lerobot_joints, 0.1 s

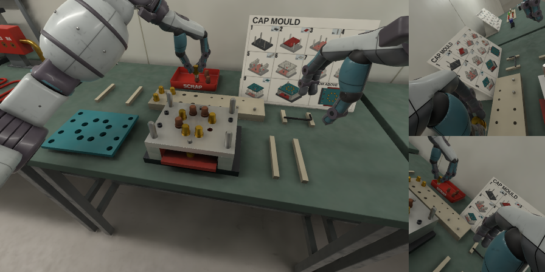R joints 135 71 -77 138 -110 79 -120, 605 -219 193, 12 2 -99, 98 15 12, 70, tips 22 13 153, 33 103 155, 9 103 154. L joints 105 31 -44 87 84 -80 -21, 851 70 154, 5 -11 -99, -41 90 -12, 8, tips 21 -42 153, 34 -70 155, 8 -71 154. Torso joints 280. Base. Camera 260 5 412, 71 4 -70, 6 -100 0
{"right_j1.pos": 134.6, "right_j2.pos": 70.9, "right_j3.pos": -77.3, "right_j4.pos": 138.2, "right_j5.pos": -110.4, "right_j6.pos": 79.1, "right_j7.pos": -119.5, "right_grip.pos": 59, "right_thumb_x.pos": 21.5, "right_thumb_y.pos": 13.0, "right_thumb_z.pos": 153.2, "right_index_x.pos": 33.3, "right_index_y.pos": 103.4, "right_index_z.pos": 154.6, "right_middle_x.pos": 9.3, "right_middle_y.pos": 103.3, "right_middle_z.pos": 154.2, "left_j1.pos": 105.4, "left_j2.pos": 31.4, "left_j3.pos": -44.2, "left_j4.pos": 86.9, "left_j5.pos": 83.6, "left_j6.pos": -80.4, "left_j7.pos": -20.6, "left_grip.pos": 7, "left_thumb_x.pos": 21.2, "left_thumb_y.pos": -42.3, "left_thumb_z.pos": 152.9, "left_index_x.pos": 33.9, "left_index_y.pos": -70.4, "left_index_z.pos": 154.8, "left_middle_x.pos": 8.5, "left_middle_y.pos": -70.9, "left_middle_z.pos": 153.8, "t1.pos": 279.6, "forward.pos": 0.0, "left.pos": 0.0, "turn_left.pos": 0.0}

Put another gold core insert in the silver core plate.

{"right_j1.pos": 134.5, "right_j2.pos": 70.9, "right_j3.pos": -77.3, "right_j4.pos": 138.2, "right_j5.pos": -110.4, "right_j6.pos": 79.1, "right_j7.pos": -119.5, "right_grip.pos": 59, "right_thumb_x.pos": 21.6, "right_thumb_y.pos": 12.6, "right_thumb_z.pos": 153.2, "right_index_x.pos": 33.3, "right_index_y.pos": 103.6, "right_index_z.pos": 154.6, "right_middle_x.pos": 9.3, "right_middle_y.pos": 103.5, "right_middle_z.pos": 154.2, "left_j1.pos": 105.7, "left_j2.pos": 32.0, "left_j3.pos": -42.8, "left_j4.pos": 91.6, "left_j5.pos": 87.7, "left_j6.pos": -83.9, "left_j7.pos": -21.2, "left_grip.pos": 0, "left_thumb_x.pos": 23.3, "left_thumb_y.pos": -55.6, "left_thumb_z.pos": 148.9, "left_index_x.pos": 32.2, "left_index_y.pos": -62.6, "left_index_z.pos": 151.8, "left_middle_x.pos": 8.4, "left_middle_y.pos": -65.4, "left_middle_z.pos": 151.8, "t1.pos": 279.6, "forward.pos": 0.0, "left.pos": 0.1, "turn_left.pos": 0.0}
